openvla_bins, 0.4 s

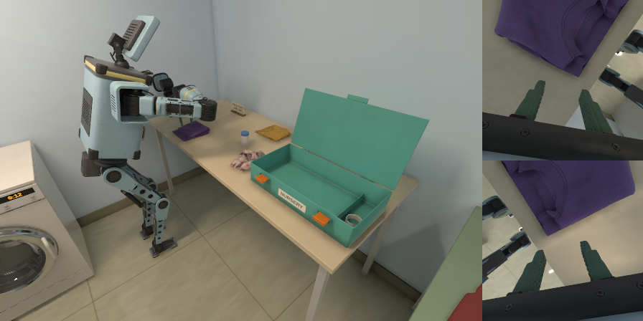R -348 -239 1515, 5 81 58, 92 -26 29, 52. L -468 -324 1650, 8 82 56, -60 49 -64, 52. Base. Camera 1547, -2 -84 -55

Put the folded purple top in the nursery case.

132 134 139 129 168 165 121 134 136 136 116 83 99 120 128 128 128
